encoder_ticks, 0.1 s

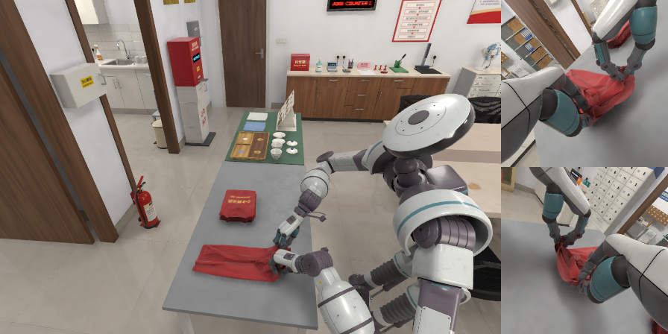R joints 63 51 -65 137 -154 61 -137, 517 -23 77, 12 14 -98, 77 61 19, 0, tips 23 53 150, 30 72 153, 6 71 153. L joints 37 48 -35 139 24 -68 32, 531 113 75, 16 -8 -98, -87 46 -18, 0, tips 23 -51 151, 30 -71 154, 7 -69 153. Torso joints 452. Base. Camera 544 809 1075, 13 -82 -55, -99 -14 -2
2761,2623,1314,3606,291,2742,492,0,23,53,150,30,72,153,6,71,153,2474,2595,1650,3627,2322,1272,2412,0,23,-51,151,30,-71,154,7,-69,153,452,0,0,2048

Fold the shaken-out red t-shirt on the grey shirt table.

2825,2612,1333,3589,381,2772,471,0,25,76,140,29,53,145,6,64,149,2549,2579,1660,3615,2391,1215,2400,0,26,-76,140,29,-51,145,7,-62,150,452,0,0,2048
